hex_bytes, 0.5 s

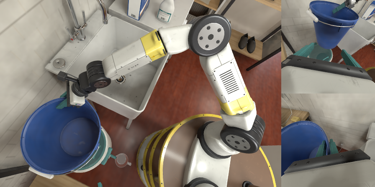R -264 610 182, -69 69 -21, -23 7 97, 16. L -121 645 -159, -33 51 79, 92 0 39, 110. Camera 1038, 13 92 38, 99 -14 0

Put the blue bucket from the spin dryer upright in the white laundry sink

AA08C32E480B7EF822FFF800800801800800800000
